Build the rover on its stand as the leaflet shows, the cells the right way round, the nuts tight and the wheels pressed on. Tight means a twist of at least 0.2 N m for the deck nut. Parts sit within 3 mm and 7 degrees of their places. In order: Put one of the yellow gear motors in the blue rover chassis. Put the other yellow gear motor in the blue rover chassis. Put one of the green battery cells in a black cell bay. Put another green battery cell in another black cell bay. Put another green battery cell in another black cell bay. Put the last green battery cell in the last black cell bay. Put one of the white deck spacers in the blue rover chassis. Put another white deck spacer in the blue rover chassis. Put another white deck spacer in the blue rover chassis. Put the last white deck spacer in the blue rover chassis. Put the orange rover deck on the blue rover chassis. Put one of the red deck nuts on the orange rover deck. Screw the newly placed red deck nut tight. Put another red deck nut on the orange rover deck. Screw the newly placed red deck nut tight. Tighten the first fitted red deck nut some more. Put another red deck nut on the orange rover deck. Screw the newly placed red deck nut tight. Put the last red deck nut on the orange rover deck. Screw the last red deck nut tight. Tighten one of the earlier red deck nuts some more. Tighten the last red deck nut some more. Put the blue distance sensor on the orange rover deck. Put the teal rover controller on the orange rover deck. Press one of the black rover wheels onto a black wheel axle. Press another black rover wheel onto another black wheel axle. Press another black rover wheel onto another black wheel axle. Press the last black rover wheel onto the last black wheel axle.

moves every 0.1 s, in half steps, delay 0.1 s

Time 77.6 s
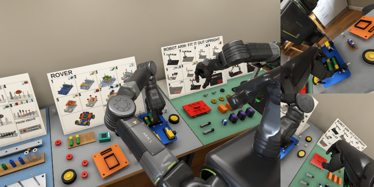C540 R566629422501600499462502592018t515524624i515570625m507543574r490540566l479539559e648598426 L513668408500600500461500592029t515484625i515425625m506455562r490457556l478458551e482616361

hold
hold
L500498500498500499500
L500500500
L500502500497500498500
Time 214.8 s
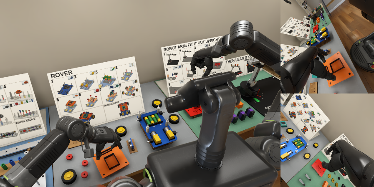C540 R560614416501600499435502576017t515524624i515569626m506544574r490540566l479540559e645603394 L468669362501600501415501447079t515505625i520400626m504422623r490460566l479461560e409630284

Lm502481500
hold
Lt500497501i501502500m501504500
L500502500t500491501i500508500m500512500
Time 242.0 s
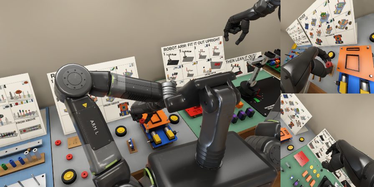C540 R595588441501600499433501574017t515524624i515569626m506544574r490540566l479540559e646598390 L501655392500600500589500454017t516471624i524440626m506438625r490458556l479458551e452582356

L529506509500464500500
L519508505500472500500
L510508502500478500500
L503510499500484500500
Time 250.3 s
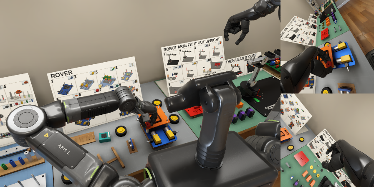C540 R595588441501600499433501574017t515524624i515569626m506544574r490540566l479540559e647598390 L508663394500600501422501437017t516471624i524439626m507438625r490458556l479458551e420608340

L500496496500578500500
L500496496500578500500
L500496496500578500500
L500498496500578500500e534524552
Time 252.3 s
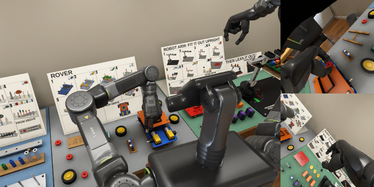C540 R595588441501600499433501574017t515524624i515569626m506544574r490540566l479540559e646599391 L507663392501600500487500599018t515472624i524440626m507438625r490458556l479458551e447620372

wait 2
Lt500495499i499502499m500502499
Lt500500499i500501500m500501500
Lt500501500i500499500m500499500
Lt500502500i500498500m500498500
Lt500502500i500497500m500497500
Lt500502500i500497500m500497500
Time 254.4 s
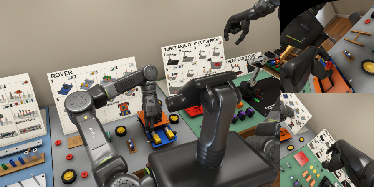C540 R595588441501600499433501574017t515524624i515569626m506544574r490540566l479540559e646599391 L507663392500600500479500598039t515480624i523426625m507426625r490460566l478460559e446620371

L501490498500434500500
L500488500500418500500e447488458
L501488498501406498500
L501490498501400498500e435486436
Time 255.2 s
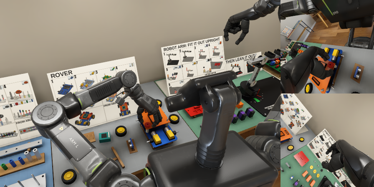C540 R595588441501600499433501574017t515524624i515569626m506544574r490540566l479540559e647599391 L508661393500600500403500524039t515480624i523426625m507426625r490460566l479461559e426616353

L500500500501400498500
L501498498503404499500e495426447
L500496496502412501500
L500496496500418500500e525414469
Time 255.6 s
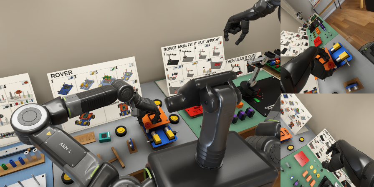C540 R595588441501600499433501574017t515524624i515569626m506544574r490540566l479540559e647599391 L508661394500600500409500459039t515480624i523426625m507426625r490460566l479461559e421606341

L501498498500422500500
L498500499500420500500e536440497
L499498497500416500500e529472520
L499498497501408498500
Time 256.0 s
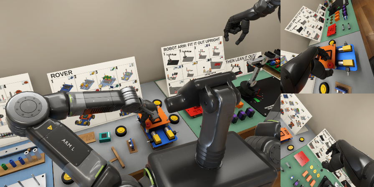C540 R595588441501600499433501574017t515524624i515569626m506544574r490540566l479540559e646599391 L508661394500600500438500422039t515480624i523426625m507426625r490460566l479461559e427591337

L498496499503402499500
L498496499502398501500
L499496497500396500500
L499500497500396500500e604454553
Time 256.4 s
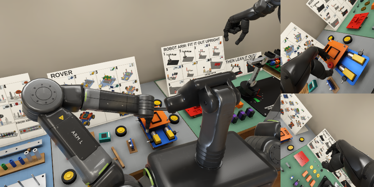C540 R595588441501600499433501574017t515524624i515569626m506544574r490540566l479540559e646599391 L507661394500600501504501400039t515480624i523426625m507426625r490460566l479461559e437584345

L499504497500396500500
L499506497499396502500
L500510496497398501500e592490544
L498510495498406499500
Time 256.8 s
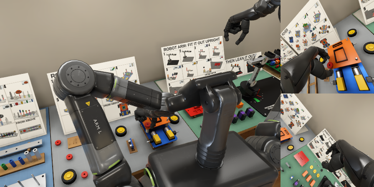C540 R595588441501600499433501574017t515524624i515569626m506544574r490540566l479540559e646599391 L507661394500600501567501426039t515480624i523426625m507426625r490460566l479461559e456578355

L497508497500416500500
L497504497500432500500
L499502497500446500500
L501500498500462500500
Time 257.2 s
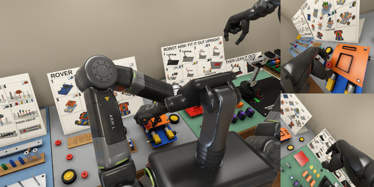C540 R595588441501600499433501574017t515524624i515569626m506544574r490540566l479540559e646599391 L506663393499600501597501475039t515480624i523426625m507426625r490460566l479461559e468578360

L501498498500476500500
L501498496500488500500
hold
hold
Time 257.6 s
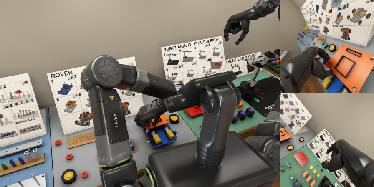C540 R595588441501600499433501574017t515524624i515569626m506544574r490540566l479540559e646599391 L506663393499600501600501494039t515480624i523426625m507426625r490460566l479461559e471579362

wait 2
Lt500496500i500503500m500504500
Lt500495500i500504500m500505500
L497498497i500504500m500505500
Lt500496500i500504500m500505500
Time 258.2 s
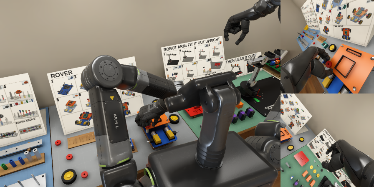C540 R595588441501600499433501574017t515524624i515569626m506544574r490540566l479540559e646599391 L507663393499600500600501494032t515477624i523429625m507430625r490460566l479461559e471579362

Lt500496500i500504500m500505500
Li500504500m500505500
Lt500496500i500504500m500506500
Lt500496500i500504500m500506500
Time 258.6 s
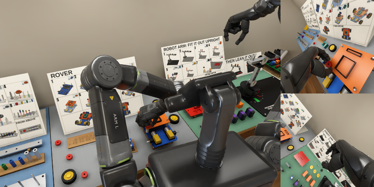C540 R595588441501600499433501574017t515524624i515569626m506544574r490540566l479540559e646599391 L506663393499600500600501494023t515473624i523434625m507436626r490460566l479461559e471579362

Lt500501500i500504500m500501499
Li500504500
Lt500499500i501500500m500502499
L498498499t500493499i500501499m499505499r500500499
Lt500489498i499503499m499507499r500500497l500500497
Ll501500497
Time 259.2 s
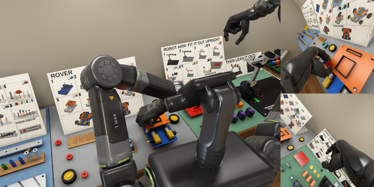C540 R595588441501600499433501574017t515524624i515569626m506544574r490540566l479540559e646599391 L506663393499600500600501494020t515472625i524437625m507437626r490460566l479461559e471579362

L497498497m500506498r500500497
Li500503499r500500497l501499497
L497498497500502500500
L499498497500510500500r500500497
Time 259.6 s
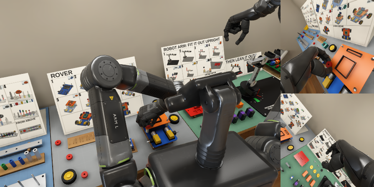C540 R595588441501600499433501574017t515524624i515569626m506544574r490540566l479540559e646599391 L506663393499600500600501494018t515472625i523438625m506439626r490460562l479461555e471579362

L499498497500518500500r500500497l500500498e498492495
L499496497500532500500
L499496497500544500500
L498498499500560500500r500499498l500499499
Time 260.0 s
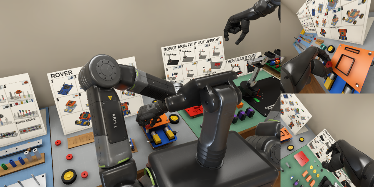C540 R595588441501600499433501574017t515524624i515569626m506544574r490540566l479540559e646599391 L506663393499600500598501479019t516472625i524438625m506439626r490460559l479460553e470578361

L498498499500572500500t500489497i499503499l500499499
L498498499500578500500t499491498l500499499
L499496497500578500500r499499499l500499499e442502471
L498496499500578500500t499489497m500506497
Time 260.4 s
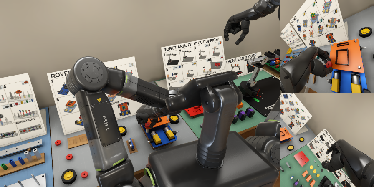C540 R595588441501600499433501574017t515524624i515569626m506544574r490540566l479540559e646599391 L506663393499600500577501436018t516472625i523438625m506439626r490459557l479459552e462578358

L498496499500578500500t500488496r500499499
L499498497501578498500t500487496i500504499m500507497r500499499e425522467
L499498497501578498500
L499498497501578498500t499488497r500499499
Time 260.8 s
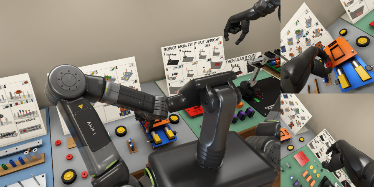C540 R595588441501600499433501574017t515524624i515569626m506544574r490540566l479540559e646599391 L507663394499600500534500406018t516471624i524438625m506439625r490458556l478458551e448581352

L499498497500578500500
L500496496500578500500e432538454
L500496496500578500500
L500496496501578498500
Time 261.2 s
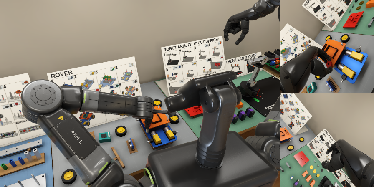C540 R595588441501600499433501574017t515524624i515569626m506544574r490540566l479540559e646599391 L507663394499600501482500402018t516471624i524438625m506439626r490457556l478458551e434588344

L500498496501576498500
L500498496501578498500e467536481
L500498496500570500500
L499496497500544500500
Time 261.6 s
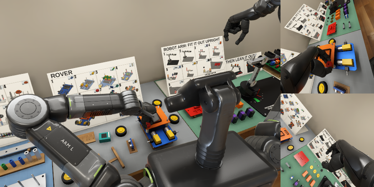C540 R595588441501600499433501574017t515524624i515569626m506544574r490540566l479540559e646599391 L507663393500600501435501424018t515471624i524438625m506438626r490457556l478458551e425595338

hold
hold
hold
L500498496500530500500
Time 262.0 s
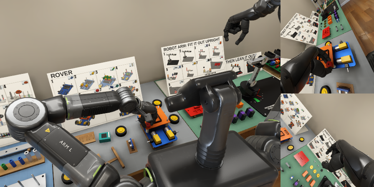C540 R595588441501600499433501574017t515524624i515569626m506544574r490540566l479540559e647599391 L508663393500600501426500433018t515471624i524438625m506438626r490457556l478458551e423598338

L499498497500558500500
L499498497498576499500
L499498497500578500500
L499498497500580500500
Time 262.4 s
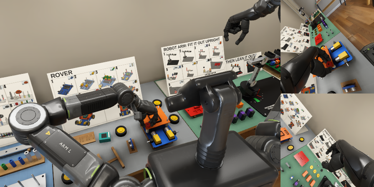C540 R595588441501600499433501574017t515524624i515569626m506544574r490540566l479540559e647599391 L508663393500600500407500464018t515471624i524438625m506438626r490457556l478458551e421606341

L499498497500580500500e518540548
L500498496500580500500t500491498i499503499
L500496496500578500500
L498496495500578500500e539518554
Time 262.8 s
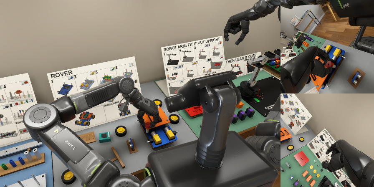C540 R595588441501600499433501574017t515524624i515569626m506544574r490540566l479540559e646599391 L508663393500600500401500517018t515471624i524438625m506438626r490457556l478458551e424614350

L497496497500578500500
L497498497500580500500t501489497
L496498499500580500500t501488497m500508496e553508552
L496498499500578500500
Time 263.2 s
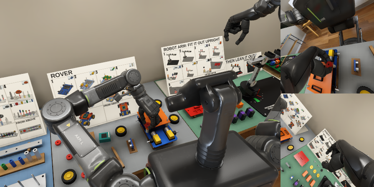C540 R595588441501600499433501574017t515524624i515569626m506544574r490540566l479540559e647599391 L508663392501600500424501565018t515471624i524438625m506438626r490457556l478458551e432618360

L496496499501576503500
L497498497501576503500i499504499m499509496e554500542
L497498497501578503500
L497498497500578500500e552482531
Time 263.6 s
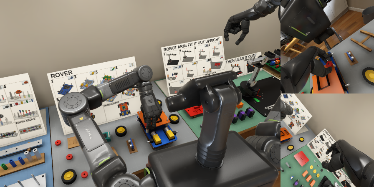C540 R595588441501600499433501574017t515524624i515569626m506544574r490540566l479540559e646599391 L507663392500600500467500594018t515471624i523438625m506438625r490457556l478458551e442619369

L499498497500578500500e553460523
L497498497500566500500e546450514
L497498497499554502500e538458508
L496498499500538500500e526470504
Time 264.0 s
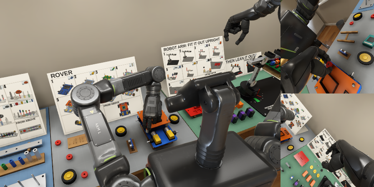C540 R595588441501600499433501574017t515524624i515569626m506544574r490540566l479540559e646599391 L507663392500600499514501599018t515471625i523438625m506439625r490457556l478458551e452613373

L496498499500526500500
L496498499500512500500e511486500
hold
L498498499502500501500
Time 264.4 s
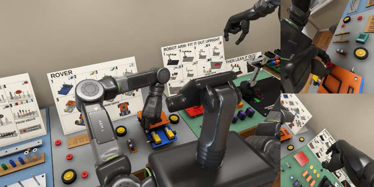C540 R595588441501600499433501574017t515524624i515569626m506544574r490540566l479540559e646599391 L507663392500600499530501595018t515471625i523438625m506439625r490457556l478458551e455609374

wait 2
Lt500491498i500502500m500506498
L497498497t500497499i500501500m500502499
Lt500501500i500499500m500499500
Lt500501500m500499500
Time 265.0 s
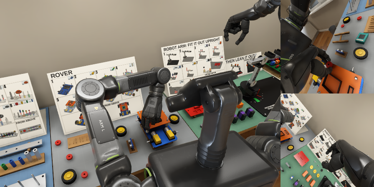C540 R595588441501600499433501574017t515524624i515569626m506544574r490540566l479540559e646599391 L507663392500600499531501595018t515472625i523438625m506439625r490457556l478458551e456608373

Lt500501500i500498500m500498500
L499498497t500502500i500497500m500498500
Lt501505500i500494500m500493500r500501501l500501501
Lt501508500i500491500m500490500r500503503l500501504
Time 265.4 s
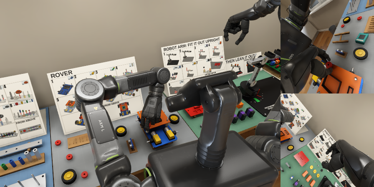C540 R595588441501600499433501574017t515524624i515569626m506544574r490540566l479540559e646599391 L506663392500600500530500595024t514474625i523435625m506436625r490457556l478458551e455608373

Lt500505500r500502506l500501503
Lr500501504l501501506
Li500498500r500500503
Lr500500502
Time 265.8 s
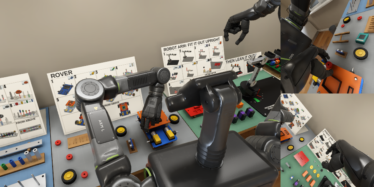C540 R595588441501600499433501574017t515524624i515569626m506544574r490540566l479540559e646599391 L507663392500600500530500595038t515480625i523427625m506426625r490460561l479460556e455608373

Lr500500502l500500502
Lr500500502
Lr500500502
L499498497500492500500r500500502
L499498497500482500500r500500502
L498498499500468500500m501500500l500501500
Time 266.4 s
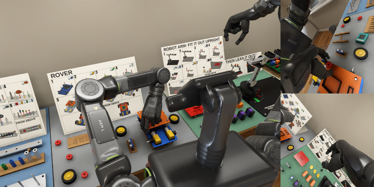C540 R595588441501600499433501574017t515524624i515569626m506544574r490540566l479540559e646599391 L507663392500600500529500596039t515480625i523427625m506426625r490460565l479460559e455608373

L498496499500454500500
L498494499500438500500e469496481
L497490497501424498500
L500488496503410499500e444488461
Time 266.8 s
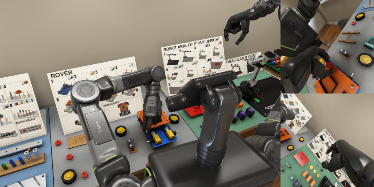C540 R595588441501600499433501574017t515524624i515569626m506544574r490540566l479540559e646599391 L507663392499600499500501600039t515480625i523427625m507426625r490460566l478461559e451609371

L500488496501402498500
L501488498500398500500e437484448
L501490498501396498500
L501494498501394498500e439478431
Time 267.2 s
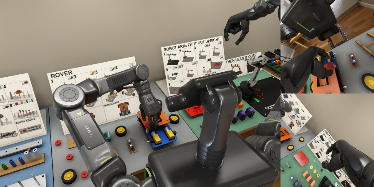C540 R595588441501600499433501574017t515524624i515569626m506544574r490540566l479540559e647599391 L507661392500600500440500580039t515480625i523427625m507426625r490460566l478461559e440607363

L499496497501396498500
L499498497501396498500e454462424
L499498497503396499500
L499498497502394501500e486430424
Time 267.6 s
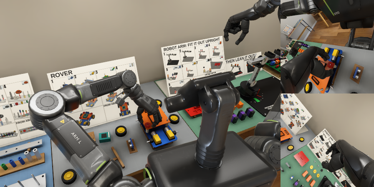C540 R595588441501600499433501574017t515524624i515569626m506544574r490540566l479540559e646599391 L508661393500600499402500522039t515480625i523427625m507426625r490460566l478461559e429602350

L501500496502396501500e516410431
L503498499503396499500e559372435
L505496498503400499500
L501496496501422498500
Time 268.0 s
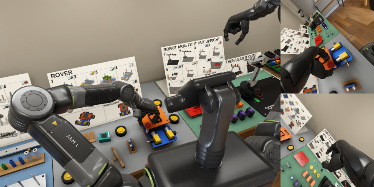C540 R595588441501600499433501574017t515524624i515569626m506544574r490540566l479540559e646599391 L508661393499600500408500461039t515480625i523427625m507426625r490460566l478461559e431584336

L499498497500448500500
L496498500500464500500e585444479
L496500500501468503500e563464486
L497498497502468501500e545476489
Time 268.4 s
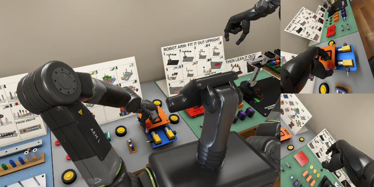C540 R595588441501600499433501574017t515524624i515569626m506544574r490540566l479540559e646599391 L508661394500600500439500421039t515480625i523427625m507426625r490460566l478461559e452563329

L500496496500466500500e542478492
L500496496500460500500e529486498
L501500498500450500500e498504510
L499498502503442499500e479518522
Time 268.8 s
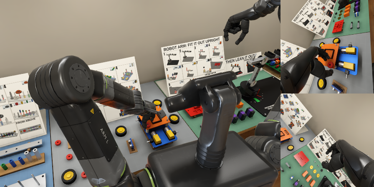C540 R595588441501600499433501574017t515524624i515569626m506544574r490540566l479540559e646599391 L507661393499600500458500409039t515480625i523427625m507426625r490460566l478461559e460559327

L497498501501432498500e476524534
L496496499500418500500e489528551
L499498497500404500500e504534574
L498500499500396500500e514544591
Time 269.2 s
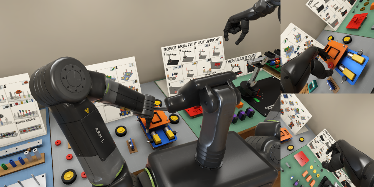C540 R595588441501600499433501574017t515524624i515569626m506544574r490540566l479540559e646599391 L507661394500600500502500400039t515480625i523427625m507426625r490460566l478461559e456563333

L498502499500394500500e519556602
L496506499500394500500e534552595
L495510496500398500500
L497510497499404502500
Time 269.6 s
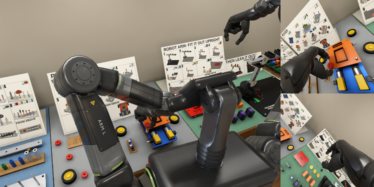C540 R595588441501600499433501574017t515524624i515569626m506544574r490540566l479540559e646599391 L506661394500600501566501425039t515480625i523427625m507426625r490460566l478461559e459573351

L500508496497416501500
L500506496498430499500
L497504497500444500500
L498502499500462500500
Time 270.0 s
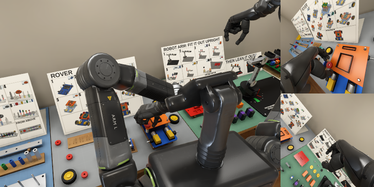C540 R595588441501600499433501574017t515524624i515569626m506544574r490540566l479540559e646599391 L506663393499600500597501474039t515480625i523427625m507426625r490460566l478461559e470575359

L501500498500476500500
L501500498500488500500
L499498497
hold
